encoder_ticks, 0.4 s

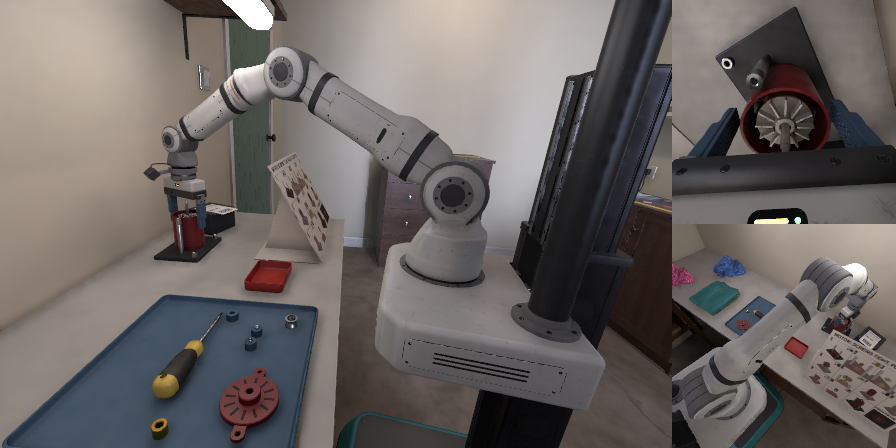R joints 10 56 65 0 59 -88, 740 -124 870, 0 0 -100, 98 -22 0, 96. Torso joints 484. Base. Camera 156 613 1164, 19 -93 -31, -97 -22 6
2165,2682,2784,2045,2724,1052,96,484,0,0,2048

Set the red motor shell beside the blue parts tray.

2165,2684,2782,2045,2723,1052,56,484,0,0,2048
